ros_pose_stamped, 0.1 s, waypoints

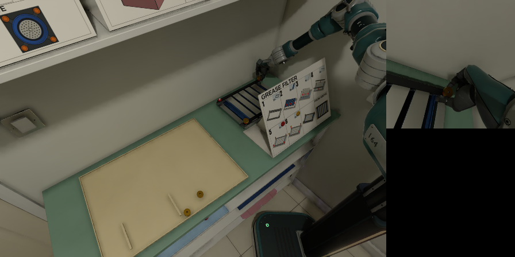R 182 -754 905, 0 -1 -100, 35 -94 1, 9, tips 14 29 125, 16 64 126, 6 43 70, -10 40 63, -21 39 57. Base. Camera 479 275 1649, 8 -65 -76, -100 -5 -7
pose: {position: {x: 0.1822, y: -0.7540, z: 0.9046}, orientation: {x: 0.984, y: 0.179, z: 0.000, w: 0.004}}
gripper: {position: 0.0095}
thumb: {thumb_x: 0.0137, thumb_y: 0.0292, thumb_z: 0.1246}
index: {index_x: 0.0164, index_y: 0.0639, index_z: 0.1260}
middle: {middle_x: 0.0062, middle_y: 0.0434, middle_z: 0.0702}
ring: {ring_x: -0.0097, ring_y: 0.0397, ring_z: 0.0633}
little: {little_x: -0.0208, little_y: 0.0394, little_z: 0.0569}
base: {forward: 0.0000, left: 0.0000, turn_left: 0.000}

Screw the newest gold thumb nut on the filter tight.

pose: {position: {x: 0.1828, y: -0.7534, z: 0.9054}, orientation: {x: 0.984, y: 0.178, z: 0.000, w: 0.003}}
gripper: {position: 0.0175}
thumb: {thumb_x: 0.0140, thumb_y: 0.0230, thumb_z: 0.1246}
index: {index_x: 0.0154, index_y: 0.0690, index_z: 0.1260}
middle: {middle_x: 0.0062, middle_y: 0.0434, middle_z: 0.0695}
ring: {ring_x: -0.0097, ring_y: 0.0396, ring_z: 0.0634}
little: {little_x: -0.0205, little_y: 0.0394, little_z: 0.0569}
base: {forward: 0.0005, left: 0.0005, turn_left: 0.001}
